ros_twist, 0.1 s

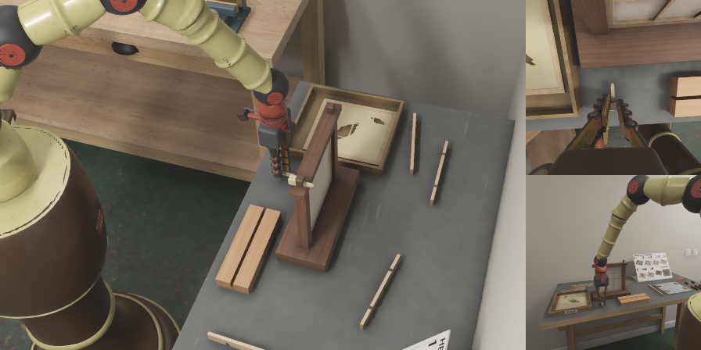R 643 133 37, 0 0 -100, -39 -92 0, 13. Camera 690 -983 1355, -5 64 -77, 100 -3 -9

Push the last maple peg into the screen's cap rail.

twist: {linear: {x: 0.027, y: -0.005, z: 0.197}, angular: {x: 0.00, y: 0.00, z: 0.00}}
gripper: {position: 0.011}
